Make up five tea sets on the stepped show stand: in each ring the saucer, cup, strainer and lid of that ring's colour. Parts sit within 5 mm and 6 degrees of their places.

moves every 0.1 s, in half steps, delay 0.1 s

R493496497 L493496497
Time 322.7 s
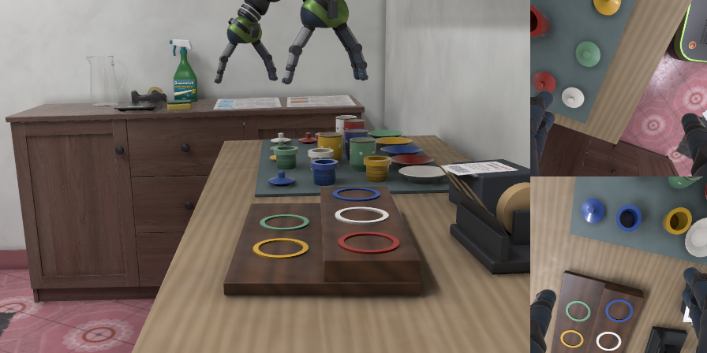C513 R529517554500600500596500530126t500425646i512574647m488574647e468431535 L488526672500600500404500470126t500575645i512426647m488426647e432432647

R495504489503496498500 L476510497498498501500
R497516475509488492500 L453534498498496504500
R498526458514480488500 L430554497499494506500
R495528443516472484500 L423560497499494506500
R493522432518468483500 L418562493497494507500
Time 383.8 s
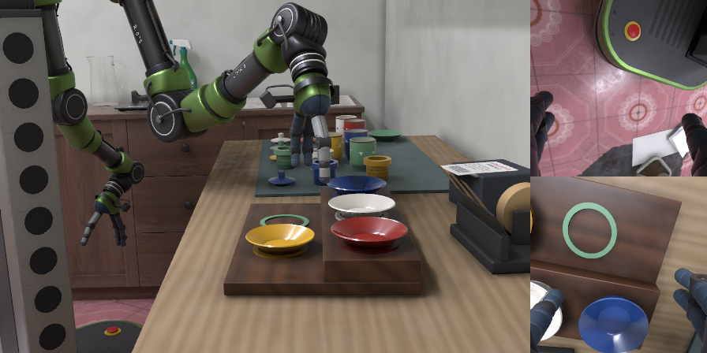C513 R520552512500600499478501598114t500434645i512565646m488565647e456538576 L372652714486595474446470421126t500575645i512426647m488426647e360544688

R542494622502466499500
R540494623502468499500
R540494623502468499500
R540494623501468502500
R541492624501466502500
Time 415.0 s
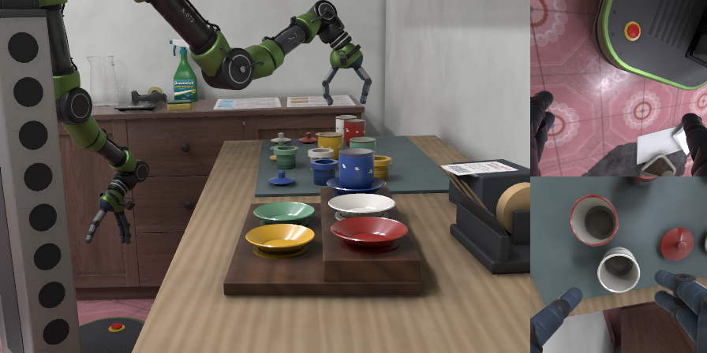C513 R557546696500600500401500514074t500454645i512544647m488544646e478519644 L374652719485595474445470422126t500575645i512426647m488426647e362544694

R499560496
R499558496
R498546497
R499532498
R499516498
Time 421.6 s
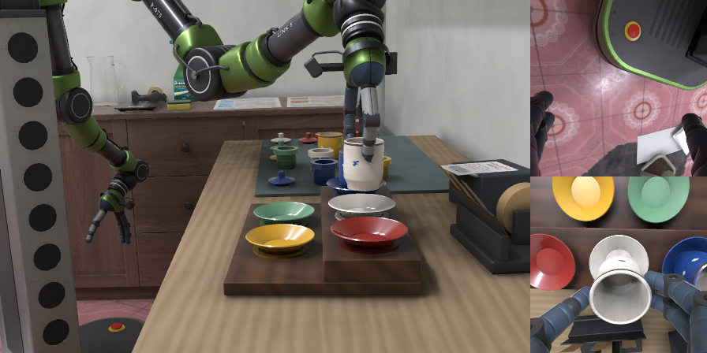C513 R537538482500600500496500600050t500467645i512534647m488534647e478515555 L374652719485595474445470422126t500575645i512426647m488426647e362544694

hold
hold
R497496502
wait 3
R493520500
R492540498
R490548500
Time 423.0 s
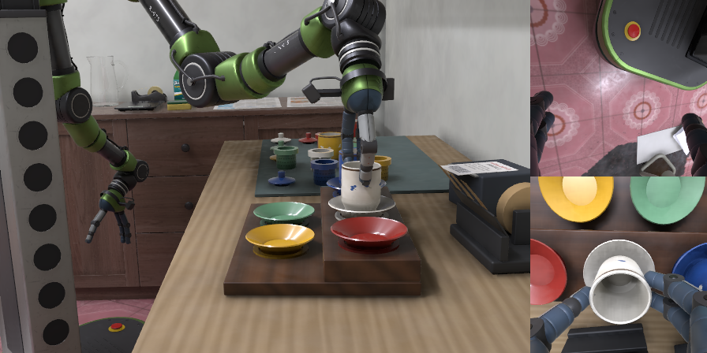C513 R536547482500600500496500600050t500467645i512534647m488534647e476518557 L374652719485595474445470422126t500575645i512426647m488426647e362544694

hold
R497500499t500511498i500490498m500490498
Rt500504500i500497500m500497500
Rt500499500i500501500m500501500
Rt500498500i500502500m500502500
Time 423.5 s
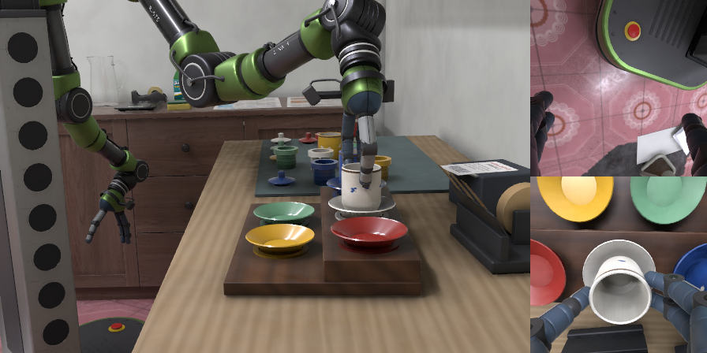C513 R536548482500600500496500600051t500466645i512534647m488534647e476518557 L374652719485595474445470422126t500575645i512426647m488426647e362544694

Rt500497500i500503500m500503500
Rt500496500i500504500m500504500
Rt500490500i500510500m500510500
Ri500508500m500508500
hold
hold
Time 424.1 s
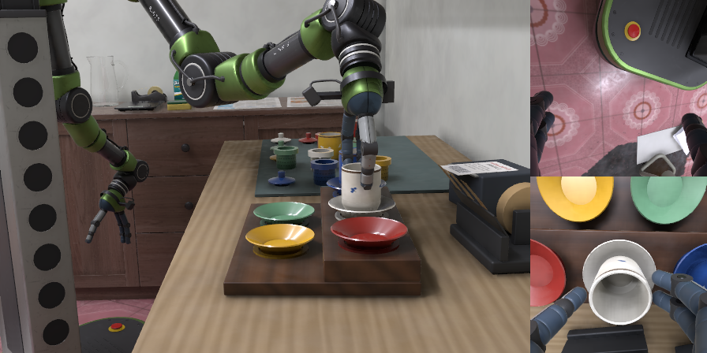C513 R536548482500600500496500600067t500458645i512542647m488542647e476518557 L374652719485595474445470422126t500575645i512426647m488426647e362544694

R497494502
R498476504
R498454511501498497500
R501434530501494497500
R504426555500488500500
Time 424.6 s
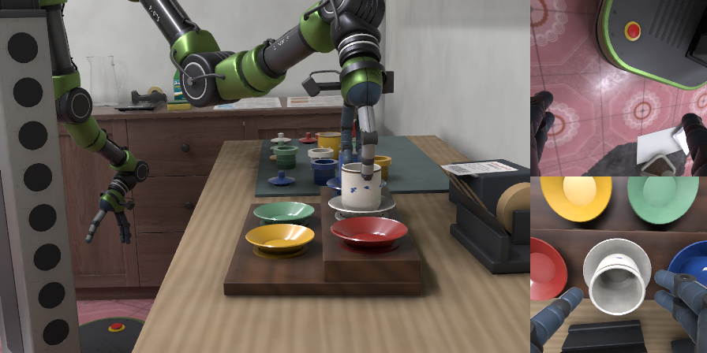C513 R536545483500600500496500600074t500454645i512545647m488545647e476518557 L374652719485595474445470422126t500575645i512426647m488426647e362544694

R507436585500484500500
R511452609500480500500
R513472622500476500500
R515486625503474501500
R515498628503474501500
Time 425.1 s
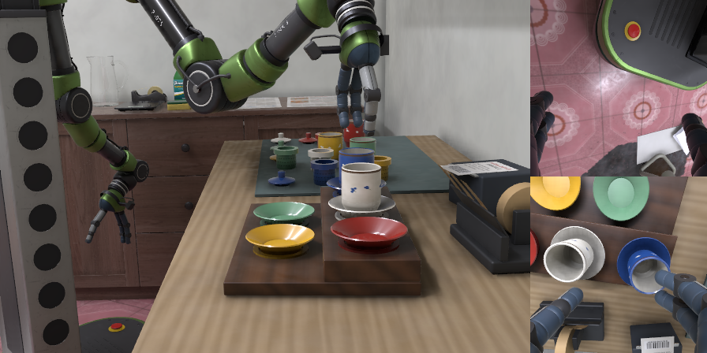C513 R538532505501600499481501598074t500454645i512545647m488545647e477522565 L374652719485595474445470422126t500575645i512426647m488426647e362544694

R515504628503476501500
R515508628500476500500
R514508626501476502500
R514510626501474502500
R512510627503474501500
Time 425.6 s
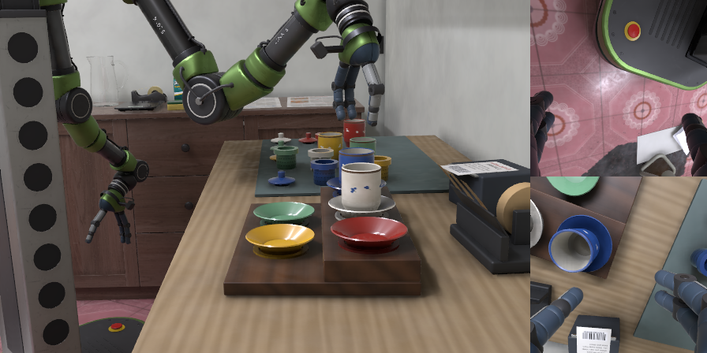C513 R542533533501600499463501593074t500454645i512545647m488545647e474529579 L374652719485595474445470422126t500575645i512426647m488426647e362544694

R513510629502474499500
R515508628502476499500
R515508628500476500500
R514508626500476500500
R514510626502474499500
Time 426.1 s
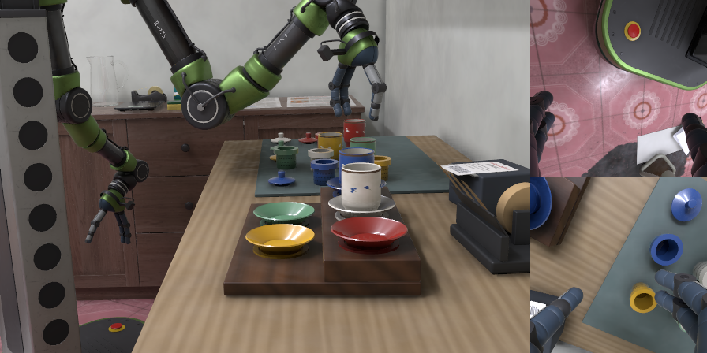C513 R546536562501600499445501584074t500454645i512545647m488545647e471534591 L374652719485595474445470422126t500575645i512426647m488426647e362544694

R514510626503474501500
R514510626503476501500
R514510626500476500500
R515508628500476500500
R515508628502474499500
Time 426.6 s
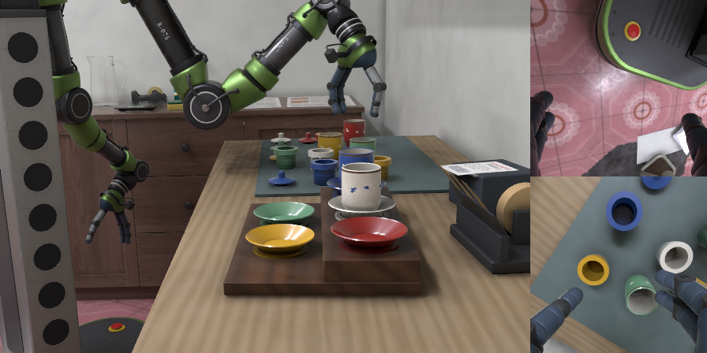C513 R549538587500600500432500573074t500454645i512545647m488545647e469536601 L374652719485595474445470422126t500575645i512426647m488426647e362544694

R515508628502474499500
R514510626502474499500
R514510626502476499500
R514510626502476499500
R514508626502476499500
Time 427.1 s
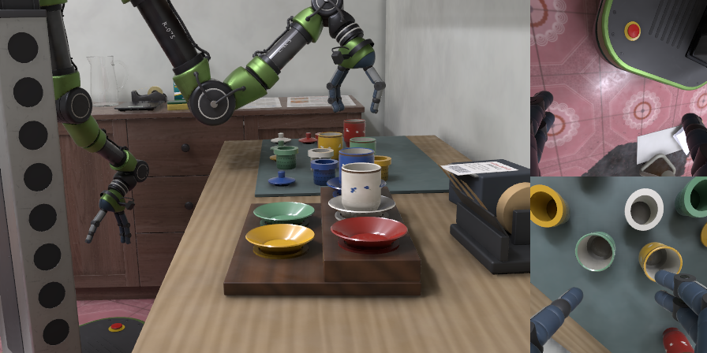C513 R553541619501600500418501557074t500454645i512545647m488545647e469535611 L374652719485595474445470422126t500575645i512426647m488426647e362544694

R515508625500476500500
R515508625500474500500
R515510625502474499500
R514510626503474501500
R514508626502476499500
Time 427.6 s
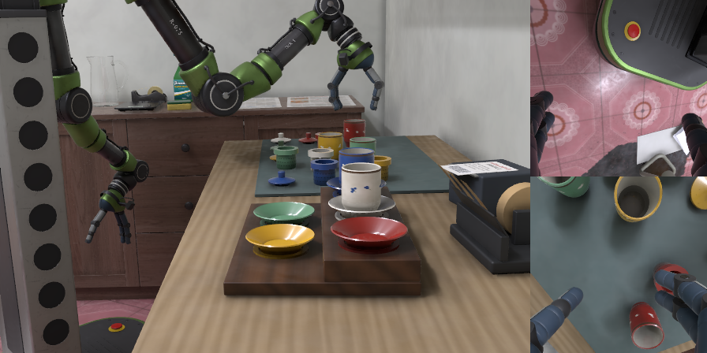C513 R556543647501600499408501539074t500454645i512545647m488545647e472532622 L374652720485595474445470422126t500575645i512426647m488426647e362544694

R514508624502476499500
R513508615502478499500
R512506599502480499500
R507504578502484499500
R503502547
